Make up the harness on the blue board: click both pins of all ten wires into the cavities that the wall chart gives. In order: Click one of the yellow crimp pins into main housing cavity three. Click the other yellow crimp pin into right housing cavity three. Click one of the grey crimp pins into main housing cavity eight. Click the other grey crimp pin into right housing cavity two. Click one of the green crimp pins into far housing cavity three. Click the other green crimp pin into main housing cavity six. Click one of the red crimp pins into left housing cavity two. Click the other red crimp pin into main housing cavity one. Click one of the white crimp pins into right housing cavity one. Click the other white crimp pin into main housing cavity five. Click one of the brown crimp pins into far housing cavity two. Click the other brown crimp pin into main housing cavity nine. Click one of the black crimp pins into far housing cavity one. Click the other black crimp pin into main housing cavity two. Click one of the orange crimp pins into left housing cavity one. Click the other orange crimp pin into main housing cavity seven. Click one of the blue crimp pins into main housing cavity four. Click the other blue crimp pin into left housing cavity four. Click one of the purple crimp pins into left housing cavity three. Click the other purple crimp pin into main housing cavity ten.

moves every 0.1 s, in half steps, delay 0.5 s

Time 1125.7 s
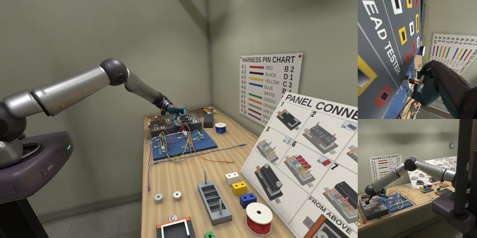C521 R497585447514562423598500518007t517532606i518563608m507544571r490541563l479539559e438505407

R491442528
R495416527502502499500
R503418505512510497500
R513436476523520493500
R523460451531528492500e527462454
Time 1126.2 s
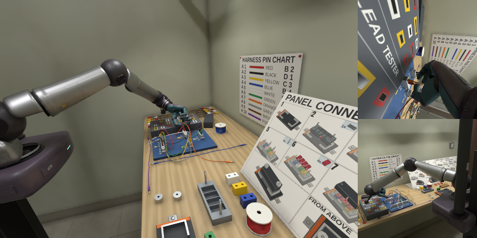C521 R497584449514562423598500518005t517532606i518562608m506543574r490540566l478539559e438505408

R528474442535534490500e532468445
R528484438534536488500e531474443
R528490438532536489500
R530494437532536489500
R529498435532538489500
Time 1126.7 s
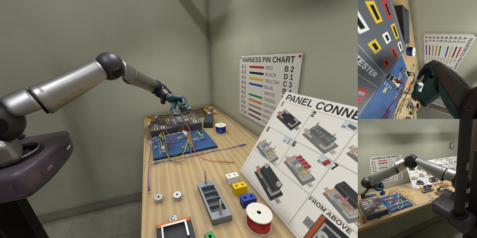C521 R496571452512566425599498514005t517533606i518562608m506543574r490540566l478539559e436499407

R529500435530538488500
R527504436529540486500
R528504438527540487500
R530504437527540487500e522496452
R530504437525540488500
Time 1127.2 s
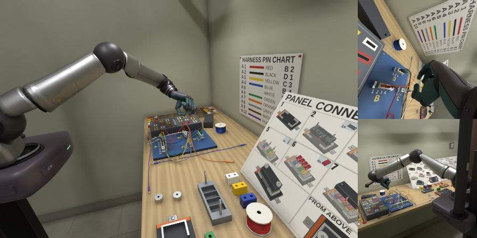C521 R502568441501581442599490487005t517533606i518562608m506543574r490540566l478539559e442493396

R529504435524542486500
R527504436523542487500
R528504438522542485500
R528504438522544485500
R528504438520544486500e515506462
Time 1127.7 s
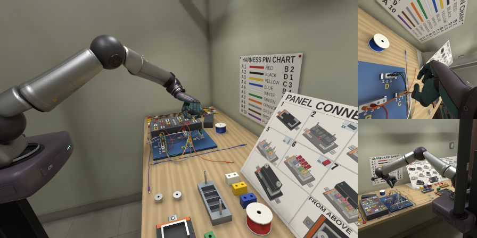C521 R509569427495593463588487455005t517533606i518562608m506543574r490540566l478539559e446489386

R528504438518544487500e516510464
R528504438517544485500e515512466
R528506438516546486500
R528508438515546484500
R528512438513546485500
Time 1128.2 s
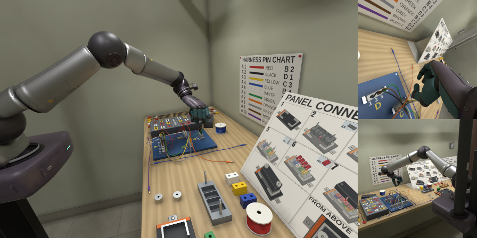C521 R515571416496598480569489429005t517533606i518562608m506543574r490540566l478539559e449488377

R527516441513546485500
R526524443510546484500
R523532447510546484500
R520540453508546485500
R519546456506548484500e518550496
